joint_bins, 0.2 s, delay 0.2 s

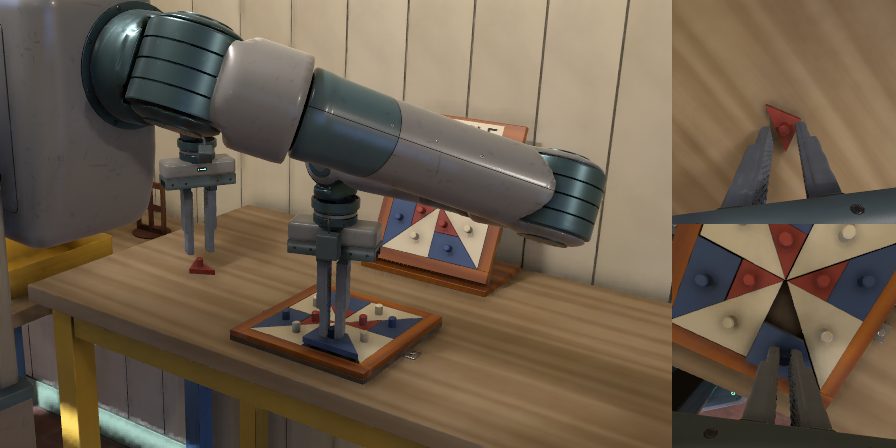R joints 65 45 -91 136 64 -89 67, 395 -184 868, 0 0 -100, 40 -91 0, 11. L joints 72 47 -92 119 -108 83 -41, 502 217 870, 0 0 -100, -91 42 0, 26. Torso joints 766. Base. Camera -541 -922 1423, 75 59 -31, 63 -78 3

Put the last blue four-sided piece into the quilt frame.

126 128 127 126 125 129 127 0 125 128 127 126 125 126 127 53 128 128 128 128
